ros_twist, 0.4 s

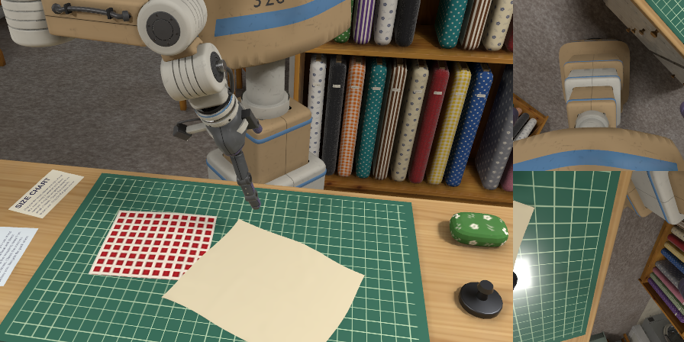R 357 -285 103, -8 47 -88, -74 57 37, 126, tips 0 -74 146, 0 74 147. L 282 -38 357, 0 0 -100, 0 -100 0, 126, tips 0 75 146, 0 -74 147. Camera 899 -666 598, -65 46 -61, 58 81 -1

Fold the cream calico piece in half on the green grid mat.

right_twist: {linear: {x: 0.068, y: -0.056, z: 0.014}, angular: {x: -0.59, y: -0.21, z: 0.45}}
right_gripper: {position: 0.126}
right_thumb: {thumb_x: 0.000, thumb_y: 0.000, thumb_z: 0.000}
right_index: {index_x: 0.000, index_y: 0.000, index_z: 0.000}
left_twist: {linear: {x: -0.001, y: 0.000, z: 0.000}, angular: {x: 0.00, y: 0.00, z: 0.00}}
left_gripper: {position: 0.126}
left_thumb: {thumb_x: 0.000, thumb_y: 0.000, thumb_z: 0.000}
left_index: {index_x: 0.000, index_y: 0.000, index_z: 0.000}
